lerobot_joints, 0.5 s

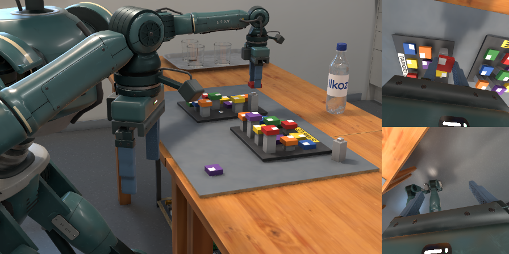R joints 82 71 -55 119 -78 115 -130, 355 -324 974, 0 0 -100, 0 -100 0, 110. L joints 78 73 -70 60 -97 95 11, 441 612 857, 0 0 -100, 42 -91 0, 35. Torso joints 280. Base. Camera 578 -1010 1308, -20 92 -35, 98 21 0
{"right_j1.pos": 82.1, "right_j2.pos": 71.3, "right_j3.pos": -55.1, "right_j4.pos": 119.2, "right_j5.pos": -78.1, "right_j6.pos": 115.0, "right_j7.pos": -130.3, "right_grip.pos": 100, "left_j1.pos": 77.5, "left_j2.pos": 73.4, "left_j3.pos": -69.8, "left_j4.pos": 60.3, "left_j5.pos": -97.2, "left_j6.pos": 95.3, "left_j7.pos": 10.9, "left_grip.pos": 32, "t1.pos": 280.4, "forward.pos": 0.0, "left.pos": 0.0, "turn_left.pos": 0.0}

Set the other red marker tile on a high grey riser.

{"right_j1.pos": 82.1, "right_j2.pos": 71.3, "right_j3.pos": -55.1, "right_j4.pos": 119.2, "right_j5.pos": -78.2, "right_j6.pos": 115.0, "right_j7.pos": -130.3, "right_grip.pos": 100, "left_j1.pos": 76.2, "left_j2.pos": 74.0, "left_j3.pos": -69.8, "left_j4.pos": 60.5, "left_j5.pos": -96.6, "left_j6.pos": 94.4, "left_j7.pos": 16.6, "left_grip.pos": 25, "t1.pos": 280.4, "forward.pos": -0.1, "left.pos": 0.3, "turn_left.pos": 0.0}
